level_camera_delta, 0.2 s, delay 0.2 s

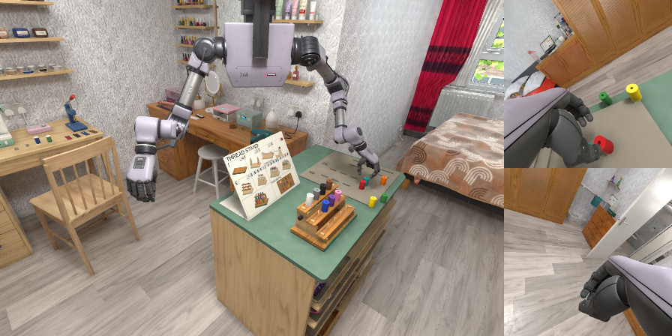R -319 502 687, 0 100 0, -1 0 -100, 3, tips 15 37 125, 21 56 125, 5 55 125, -12 57 122, -30 57 109. L 589 666 1128, 0 100 3, -90 -1 44, 39, tips 15 -20 124, 23 -73 125, 5 -73 125, -11 -40 66, -27 -38 59. Base. Camera 1510, 1 49 87, 100 -2 0

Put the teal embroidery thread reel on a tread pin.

R500500500500500500501t499501499i500500500m500501501r500500500l500500500 L532517543496475500501t500500500i500500500m500500500r500500500l500500500 B500500500
